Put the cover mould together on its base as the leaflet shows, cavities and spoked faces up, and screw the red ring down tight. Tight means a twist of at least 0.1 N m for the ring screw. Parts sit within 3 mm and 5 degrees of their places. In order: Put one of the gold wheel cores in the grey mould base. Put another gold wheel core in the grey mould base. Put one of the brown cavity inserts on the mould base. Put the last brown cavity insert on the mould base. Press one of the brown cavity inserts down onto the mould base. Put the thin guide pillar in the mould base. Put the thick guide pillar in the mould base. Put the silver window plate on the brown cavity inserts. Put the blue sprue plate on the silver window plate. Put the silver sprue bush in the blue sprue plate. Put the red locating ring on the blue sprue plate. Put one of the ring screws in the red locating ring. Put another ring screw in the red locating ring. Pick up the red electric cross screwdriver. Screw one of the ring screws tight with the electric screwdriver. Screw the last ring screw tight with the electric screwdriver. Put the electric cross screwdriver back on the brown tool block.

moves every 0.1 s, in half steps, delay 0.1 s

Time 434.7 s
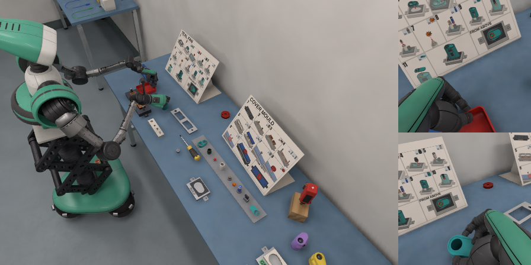C551 R450792550511571570599500484023t515520624i515572625m506543574r490540566l479539560e392774441 L427800593516595474415500447000t515461625i516446626m506457574r490460566l478461560e316774583

R500496500500504500500t501508499i501491498m500500497r500500497l501500497 Lt501490497m500500497l501499497
R502492500500510500500 Li502510497m500500497r500500497
R504492502500516500500m500500497r500500497 Lm500500497r500500497l501500497
R508494503500522500500t501508499m500500497r500500497l501500497 Lm500500497r500500497l500500498
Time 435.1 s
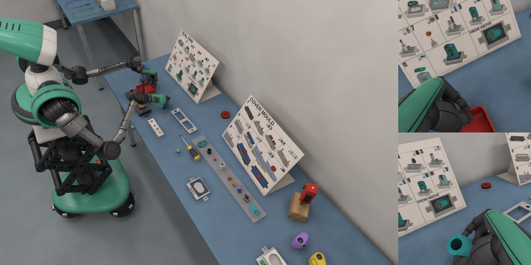C551 R450791550515571569598500479021t515520624i515570625m506543571r490540563l479539557e392775444 L427800593516595474415500447000t515461625i517447626m506457569r490460562l479460556e316774583

R509498505500524500500m500500497
R508498503500526500500t500508499i501492499m500500497r500500497 Lm501500497r500500497l500500498
R508500503500528500500m500500497r500500497l500500498
R508498503500528500500e494504539 Lm500500497r500499497l500499498
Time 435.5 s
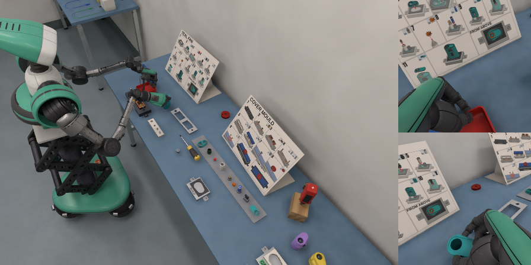C551 R452791550525571566593500464021t515521624i515570625m506544568r490540560l479539554e390777449 L427800593516595474415500447000t515461625i517447626m506457567r490460559l479460554e316774583

R509500505500526500500m500500497r500501498l500501498e496502539
R509498505500526500500e496502541
R507500505500526500500e494502541 Lm500499498r500499499l500499499
R506500503500524500500m500501498r499501499l500501499
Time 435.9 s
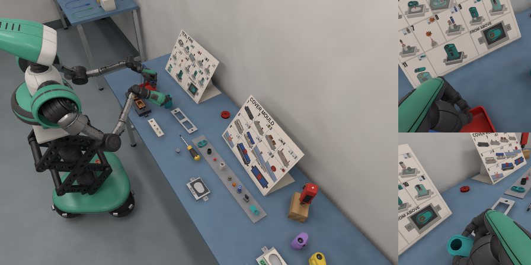C551 R455791551539571559584500446021t515521624i515570625m506544564r491540558l479540552e388778459 L427800593516595474415500447000t515461625i517447626m506456564r490459557l478459552e316774583

R506500503500518500500
R504504502500514500500 Lm500499500r499499499l500499499
R502504502500508500500r500501499l500501499
hold
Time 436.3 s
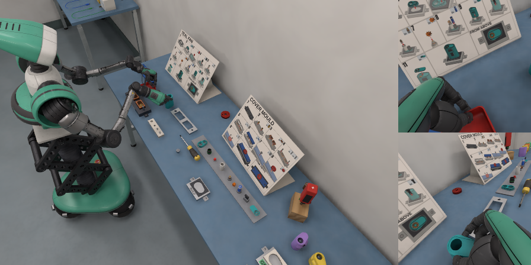C551 R456792552544571555578500437022t515521624i515570625m506545563r490541557l479541551e388777463 L427800593516595474415500447000t515461625i517447626m506455563r490458556l478458551e316774583

R500500500
Rt501508498r500502499
hold
Rt501506499i501494499r500501500
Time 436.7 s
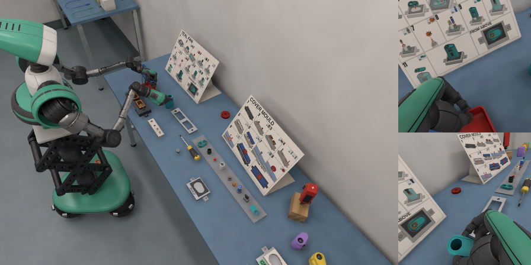C551 R456792552545571555578500437022t515521624i515570625m506545563r490543556l478542551e387777464 L427800593516595474415500447000t515461625i517447626m506455563r490458556l478458551e316774583

Rt500502500i500498500r500499500
R500498500t500499500i500501500
Rt500499500i500501500r500499500
R500494498t500498500i500502500
R495482492t500498500i500502500
R490466485t500495500i500506500m500500502r500499502l500499501
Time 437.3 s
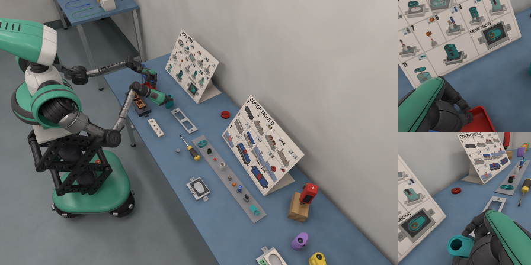C551 R456791551545571555578500437025t515518624i515573626m506545563r490542556l478542551e388777464 L427800593516595474415500447000t515461625i517447626m506455563r490458556l478458551e316774583

R486446477500498500500t500490500i500511500m500499506r500499504l501497503
R487434469498492502500t500499500i500502500l500499504
R496444462494480503500t501496500i500504500m500500506r500499506l500499503e522490458
R508464459490470503500t501493500i500507500m500500506l500499505e526486439
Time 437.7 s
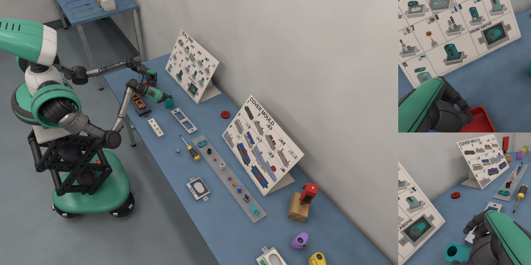C551 R454782548543571556579500439035t514512624i515581626m506544568r490541559l479540553e388777461 L427800593516595474415500447000t515461625i517447626m506455563r490458556l478458551e316774583

R516482458488464501500t500486500i500514500r500500504e525484429
R516492462488462501500t500487500i500514499m500500503r500500502l501500504
R519496466488460503500r500500502
R519498466490460503500i500504500
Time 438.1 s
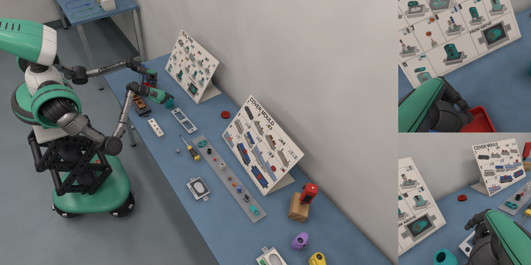C551 R455777540529576558591498459052t515501624i515592626m506544574r490540564l479539558e393774448 L427800593516595474415500447000t515461625i517447626m506455563r490458556l478458551e316774583

R521500466490462503500
R521502466488462501500
R525502467488462501500
R527504467488462501500
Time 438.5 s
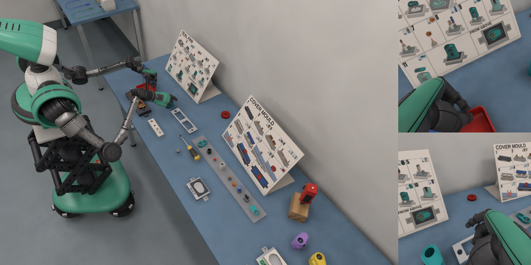C551 R459777532509582557599498488058t515497624i515596626m506544574r490540566l479539560e397768434 L427800593516595474415500447000t515461625i517447626m506455563r490458556l478458551e316774583

R531508469488462501500
R535510468488462499500e522460464 L502500498
R539516470490462499500 L511498493500498500500t502490497r500499500
R543520470490462497500 L523498486
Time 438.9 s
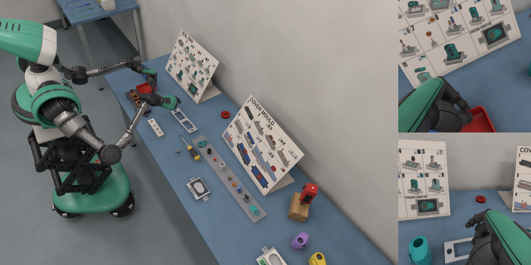C551 R464779526495585552599499511058t515497624i515596626m506544574r490540566l479539560e400762428 L427800593516595474415500447000t515461625i517447626m506455563r490458556l478458551e316774583

R547524471490462497500 L535498484500494500500
R552528473487464495500 L539500486500492500500e533488493
R552530475487466495500 L541498488500490500500e534480503
R548528477489468495500 L541498490500488500500e533474509
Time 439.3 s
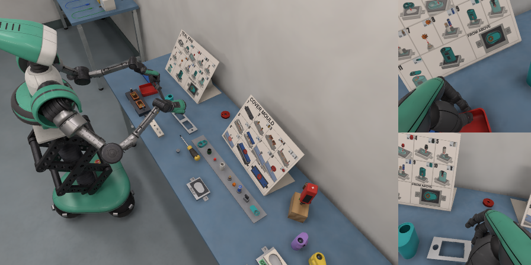C551 R474784519483590541592499539058t515497624i515596626m506544574r490540566l479539560e405756427 L434800590517595475418499443000t515461625i517448626m506455563r490457556l478458551e323772581

R540524482491472495500 L543498492500488498500e535472509
R531524485493478495500 L541498492502488498500e535472507
R521526490496486496500 L535500492502490500500e530476503
R513526493496492498500 L527498493500492500500e526480499
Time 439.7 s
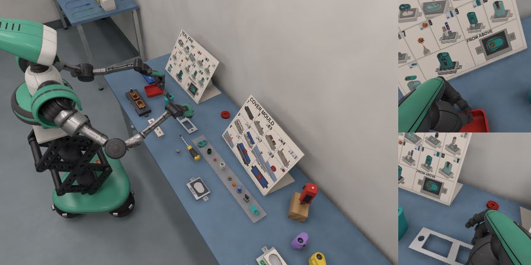C551 R481789515479592533584500554058t515497624i515596626m506544574r490540566l479539560e408754431 L442800588519595476422500437000t515461625i517448626m506455563r490457556l478458551e329767582

R506518497 L516498496500494500500e514490499
hold
hold
hold
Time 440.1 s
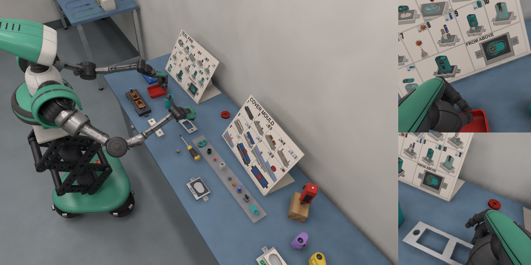C551 R483793514478593531582500557058t515497624i515596626m506544574r490540566l479539560e408755433 L446800587520595477425500434000t515461625i517448626m506455563r490457556l478458551e332765582

hold
hold
R501512506 L500500498500494500500t504487496i501511496l501501500
R499526512 L498500498500486500500t504481493i502518493r500500501l501501501
R498540516 L498500496500480500500t505479491i503520491
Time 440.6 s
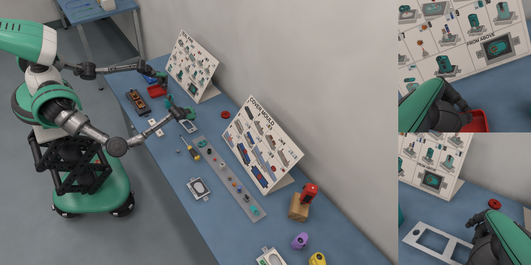C551 R483795515478593531582500557058t515497624i515596626m506544574r490540566l479539560e408755434 L446800587521595478428500431000t515460625i518448626m506455563r490457556l478458551e332765582

R498544516500502500500 L498498496500478500500t505478491i503522490
R496542517 L499498494500478500500t504478491r500500499l500500499
R495534515t500503500i500498500 L500498496500480500500
R495526511t500505500i500496500 L498500496500484500500
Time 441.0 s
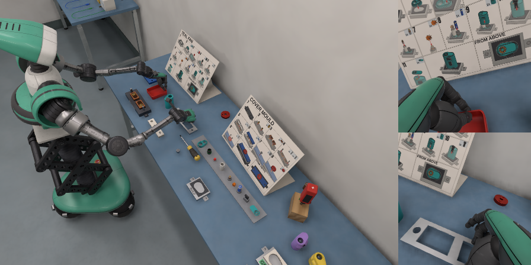C551 R483803518478593531582500557057t515498624i515596626m506544574r490540566l479539560e407758438 L446800587524595481439500421000t514459624i516448626m506455563r490457556l478459551e333766579

R497518506t500505500 L500498498500490500500t505484494i503516494
R496510502t500505500i500497500 L500498498t502494498i501506498
R498502500t500505500i500497500 L500498500500498500500t500501500i499500500
Rt500505500i500497500 Li499499500
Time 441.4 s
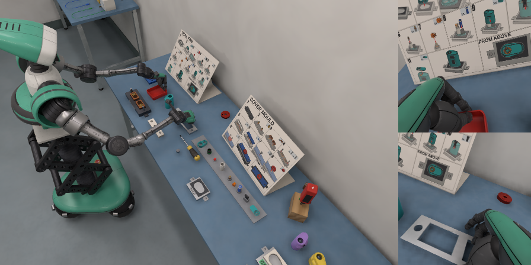C551 R482806519478593531582500557049t515504624i515592626m506544574r490540566l479539560e407759438 L446800586525595482443500418000t514461625i518448626m506455563r490457556l478459551e334766578

Rt500505500i500497500 Lt500501500i499497500
Rt500505500i500497500 Lt501501500i500496500
Rt499500500i500497500 Lt501505499i499491500m500501502r500501502l500500501
Rt500499500i500497500 Lt502511499i498483499m500501505r500501504l501502505
Ri500497500 Lt501515499i498480499m500502507l500501504
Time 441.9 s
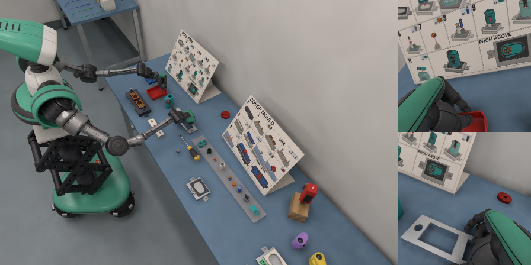C551 R482806519479593531582500557043t515508624i515587626m506544574r490540566l479539560e407759438 L446800586525595482443500418000t514464625i516445627m506455563r490458556l478459551e334766578

Ri500496500 Lt501509500i499489499m500502505r500501506l501502504
Li500498500m500501504l501501504
Ri500496500 Lr500501505l501501504
Ri500496500 Lm500500502r500500502l500500503
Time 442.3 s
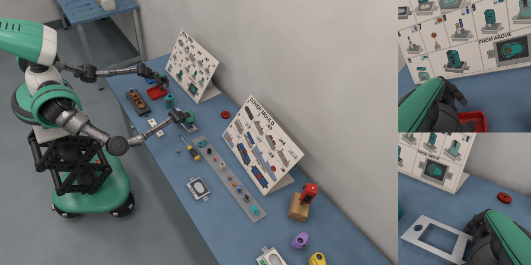C551 R482806519479593531582500557042t515507624i515583626m506544574r490540566l479539560e407759438 L446800586525595482443500418018t515476624i515430625m506458571r490459563l479461557e334766578

Ri500496500 Lm500500502r500500502
Ri500495500 L500498500
Ri500495500 L496486502m500499502
Ri500499500 L494470503
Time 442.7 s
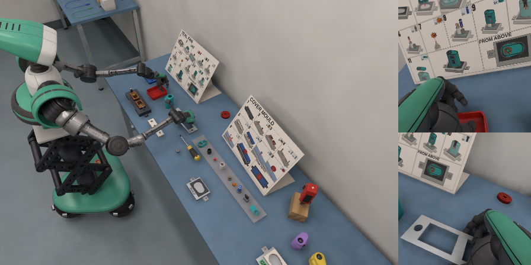C551 R482806519479593531582500557039t515507624i515578626m506544574r490540566l479539560e407759438 L446800586525595482443500418017t515476624i515430625m506458573r490459566l478461559e334766578

Rt500508500i500492499m500500499r500500499l500500499 L492452505e497482528
Rt501517499i502485497m500500497r500500497l500500497 L491440507e500476536
Rt501522498i502479495 L491438509e501478530
Rm500500497r500500497 L492446505e502486516
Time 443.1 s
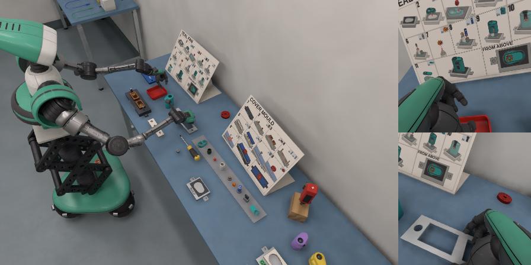C551 R482806519479593531582500557037t515508624i515577626m506544573r490540565l479539558e407759438 L444792588525595483443500418018t515476624i515430625m506457574r490459566l478461559e334764582

Rt501522497i502478495m500500497r500500497l501501498 L494456503e501484514
Rt501522498m500500497l501501498 L494468503e501484514
Rm500500497r500500497l500501498 L496482502e501490510
Le501496506
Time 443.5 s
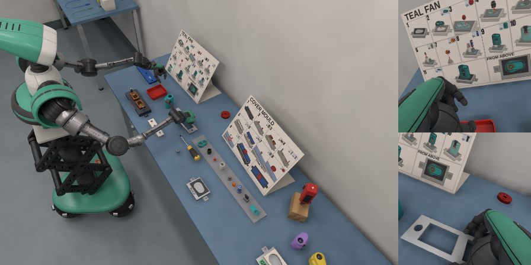C551 R482806519478593531582500557036t515509624i515576625m506544568r491540561l479540555e407759438 L443782588525595483443500418018t515476624i515430625m506457574r490459566l478461559e334760586

Rm500500497r500501497l500500498
hold
Rm500500497l500501498
Rm500501498r499501498l500501498
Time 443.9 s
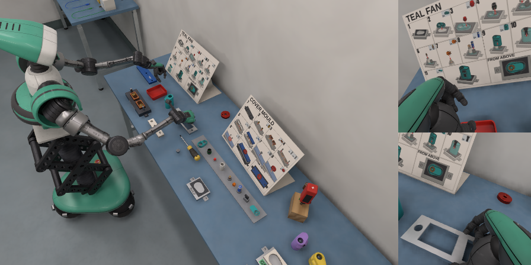C551 R482806519478593531582500557036t515509624i515576625m506544565r491541557l479541553e407759438 L443782589525595482443500418018t515476624i515430625m506457574r490459566l478461559e334760586

R500496500 L496500500t500503500i500497500
R498482498 L482498504498504496500t500508500i500492500
R496462496m500500499r500502499 L461496512493508491500
R489438489 L434494523488512485500
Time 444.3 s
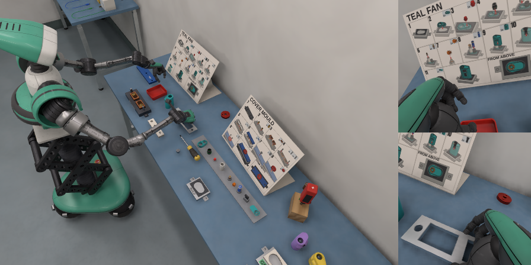C551 R482804519478593531582500557036t515509624i515576625m506545563r490542556l478542551e407759438 L441782589526595481442500419025t515481624i515425625m506457574r490459566l478461559e333761587

R482418480 L412496529486516481500
R473404471 L395496535482520480500
R465398467 L385494538480524478500
R450402479500500500500 L381492540478526478500
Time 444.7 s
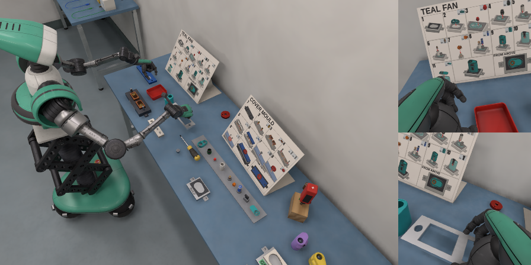C551 R478788515479593531583500556036t515509624i515576625m506545563r490543555l478542551e407755431 L423781595535588468433500426029t515484624i515422625m506457574r490459566l478461559e312767594

R433416495 L381492540476526478500
R416442521500500500500e493484467 L383494540474524479500
R405470540500502500500 L385494540474524481500
R401496556 L391494539476522482500
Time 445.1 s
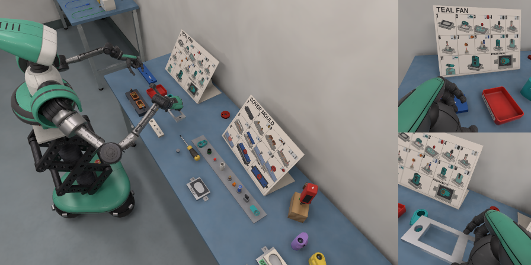C551 R464773516480593531583499556036t514509624i515576625m506545563r490543555l478542551e406751422 L400779602540576448421500439029t515484624i515422625m506457574r490459566l478461559e283766600

R406510562 L401492536476520482500
R408516565502500502500 L417496530479518486500
R408516565 L430496527483516490500
R408514565500502500500 L446498520487512491500
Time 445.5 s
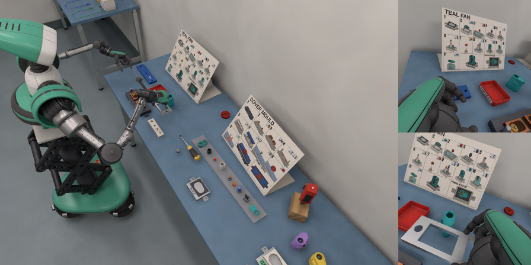C551 R445776529480593532583499555036t514509624i515576625m506545563r490543555l478542551e404755424 L381777608539563433413500450029t515484624i515422625m506457574r490459566l478461559e264760598

R408514563500502500500 L459500514489510495500
R408514565 L477500508494506497500
R410516563
R415514559500502500500 L500500500498500500500
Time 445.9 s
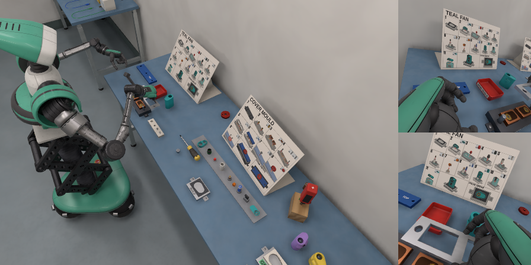C551 R425780545480593531584499554036t514509624i515576625m506545563r490543555l478542551e402764436 L374777611538557427411501455029t515484624i515422625m506457574r490459566l478461559e261761595

R423512554
R436512545
R449516535
R466522523
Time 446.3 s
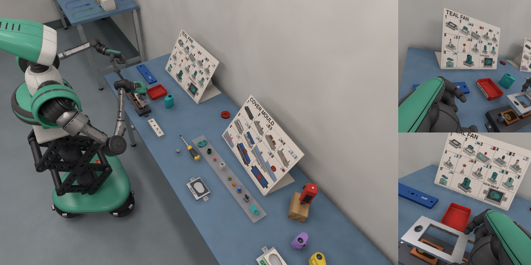C551 R411784554481593531584499554036t514509624i515576625m506545563r490543555l478542551e399769446 L374777611537557427411500455029t515484624i515422625m506457574r490459566l478461559e261761595

R481524512
R494516505
hold
hold
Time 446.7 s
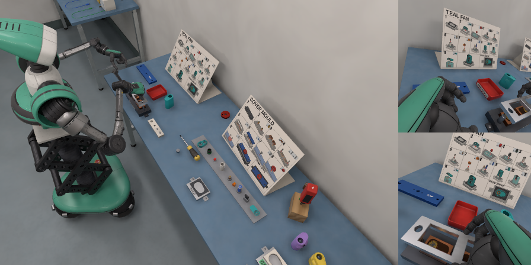C551 R409787556481593531584499554036t514509624i515576625m506545563r490543555l478542551e398770447 L375777611537557427411500455029t515484624i515422625m506457574r490459566l478461559e261761595

hold
hold
R498506498502502502500e502498496
R496514500
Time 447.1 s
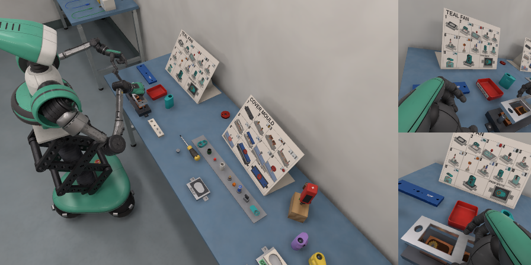C551 R409788556481593532585499553036t514509624i515576625m506545563r490543555l478542551e398770447 L374777611537557427411500455029t515484624i515422625m506457574r490459566l478461559e261761595

R496518500500502502500
R498516500500502502500
hold
hold
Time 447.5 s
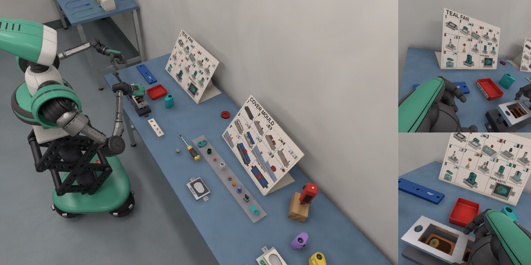C551 R408791556480592532585500552036t514509624i515576625m506545563r490543555l478542551e397771446 L375777611537557427411500455029t515484624i515422625m506457574r490459566l478461559e261761596

hold
hold
R502500500500500502500
R502502500
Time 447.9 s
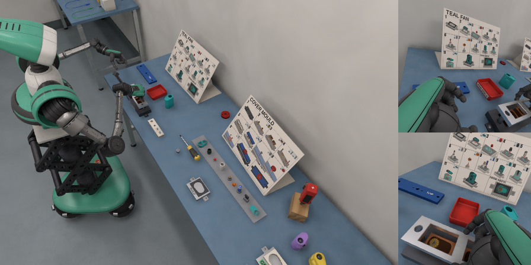C551 R408791556480592532585500552036t514509624i515576625m506545563r490543555l478542551e397771446 L375777611537557427411500455029t515484624i515422625m506457574r490459566l478461559e261761596

R502506500498498502500
R500508500
R500510500
R498510500
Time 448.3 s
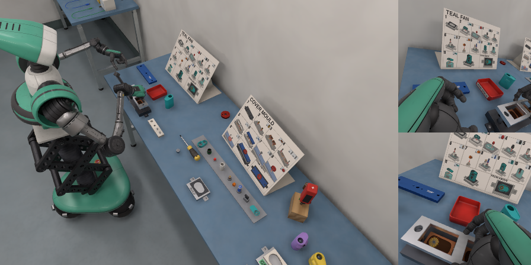C551 R409793556478592532585502553036t514509624i515576625m506545563r490543555l478542551e397771446 L375777611537557427411500455029t515484624i515422625m506457574r490459566l478461559e261761596

R500510500
R500510500
R500512498
R500512498
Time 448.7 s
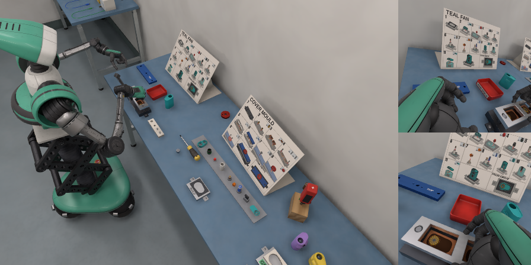C551 R409796556478592532585502553036t514509624i515576625m506545563r490543555l478542551e396772446 L375777611537557427411500455029t515484624i515422625m506457574r490459566l478461559e261761596

R500510498
R500510500
R500510500
R500510500
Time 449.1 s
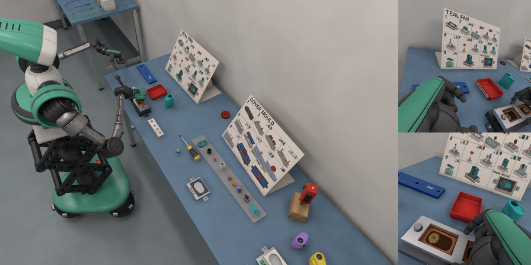C551 R409798556478592532585502553036t514509624i515576625m506545563r490543555l478542551e395772445 L374777611537557427411500455029t515484624i515422625m506457574r490459566l478461559e261761596

R500510500
R500510500
R500508500
R500504498
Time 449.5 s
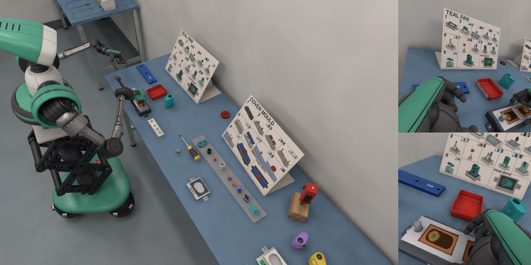C551 R409801556478592532585502553036t514509624i515576625m506545563r490543555l478542551e395773445 L374777611537557427411500455029t515484624i515422625m506457574r490459566l478461559e261761596

hold
hold
Rt501519498i503482497 L511506511502500502500t500502500i500498500
R500500500t500508500i501493499 L524514520506500503500t500507500i500493500
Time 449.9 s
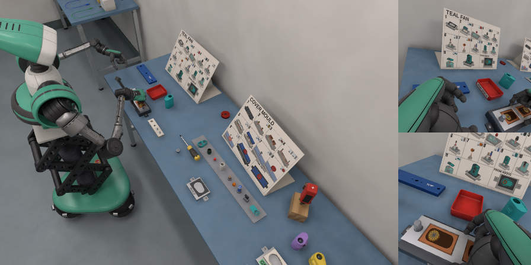C551 R409801556478592532585502553036t515509624i515576625m506545563r490543555l478542551e395773444 L375777611537557427411500455030t515484624i515422625m506457574r490459566l478461559e261761596

Rt500499500i499500500 L531522529515498509500t500512500i500488500
R500496500t500499500i499501500 L531530529523494514500t500516500i500484500
R502484496t500499500i500502500 L523532528532492517500
R505466491t500498500i500502500 L516532522534494519500t500507500
